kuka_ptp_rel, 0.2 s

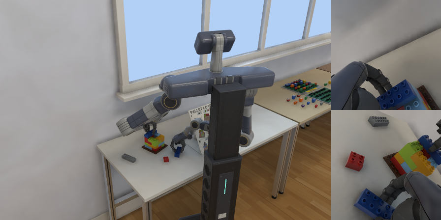R joints 3 -3 -49 91 9 -53 -19, 300 100 801, 0 0 -100, 48 88 0, 26, tips 15 25 124, 23 66 125, 7 65 125, -10 43 56, -22 42 51. L joints 66 53 -114 107 9 -82 94, 442 249 888, 2 0 -100, -81 -59 -2, 26, tips 15 -25 124, 24 -66 125, 6 -67 125, -10 -43 56, -22 -42 51. Torso joints 674. Base. Camera -1215 610 1917, 86 -24 -46, -28 -96 -1

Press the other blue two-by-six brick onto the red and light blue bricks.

R: PTP_REL {A1 0.01, A2 -0.16, A3 0.03, A4 0.11, A5 -0.11, A6 0.02, A7 -0.06}
R: GRIP(11.0)
L: PTP_REL {A1 0.09, A2 0.15, A3 0.20, A4 0.48, A5 0.16, A6 -0.37, A7 -0.15}
L: GRIP(28.8)
L: SET_thumb({thumb_x -0.9, thumb_y 11.2, thumb_z 2.5})
L: SET_index({index_x 0.6, index_y -7.4, index_z 1.1})
L: SET_middle({middle_x 0.2, middle_y -6.9, middle_z 1.7})
